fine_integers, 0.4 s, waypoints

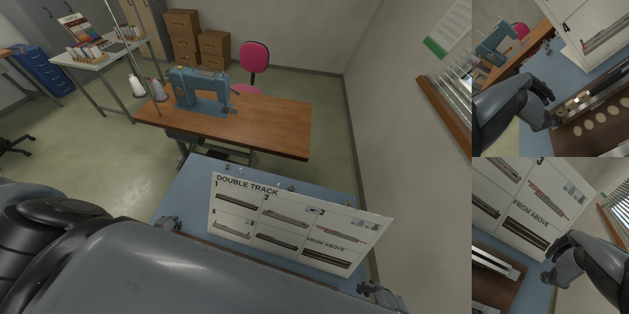R 155 -355 129, 0 0 -100, 100 -9 0, 29, tips 17 24 123, 26 69 125, 6 70 124, -13 40 66. L 166 295 48, 0 0 -100, -100 1 0, 29, tips 17 -24 123, 26 -70 125, 6 -69 125, -13 -40 66. Base. Camera 120 21 740, 56 17 -81, 29 -96 0
15462,-35504,12870,-23187,-21141,46,2949,1685,2360,12343,2555,6934,12491,560,6985,12437,-1312,4036,6634,16627,29460,4823,22055,-22314,4,2910,1676,-2393,12349,2558,-6976,12506,560,-6930,12458,-1310,-4012,6633,0,0,0

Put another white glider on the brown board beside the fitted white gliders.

15475,-35514,12863,-23187,-21142,47,2963,1695,2368,12345,2520,6910,12503,560,6990,12433,-1328,4012,6621,17512,30037,8612,21414,-22820,-77,2930,1683,-2447,12347,2564,-6980,12504,560,-6909,12475,-1336,-4049,6569,1,15,-1
